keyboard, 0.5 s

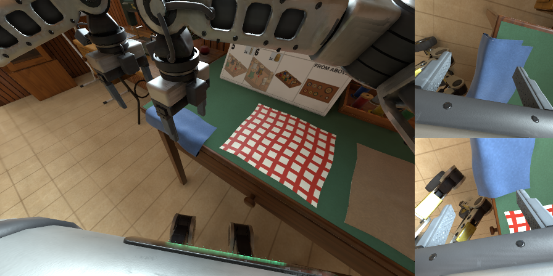R -45 237 233, 1 100 1, 59 -2 81, 90. L -203 238 347, 2 100 2, 59 -3 81, 90. Base. Head 8 52. Camera 1102, 0 79 62, 100 0 0

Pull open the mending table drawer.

R> r2 k1 L> a1 r1 k1 j1
